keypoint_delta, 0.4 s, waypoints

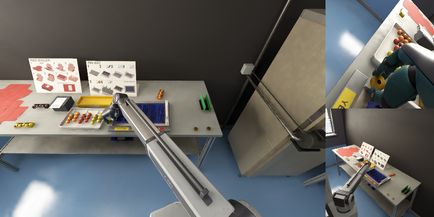R -361 758 608, 0 100 0, -100 0 0, 20, tips 15 29 121, 24 64 123, 6 66 122, -8 29 72, -17 28 65. Base. Head 1 46. Camera 832, 0 72 70, 100 0 0

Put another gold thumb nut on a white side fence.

R500503500485500501515500501t502519493i498489497m500490496r500500497l501501502 B500500500 E500500
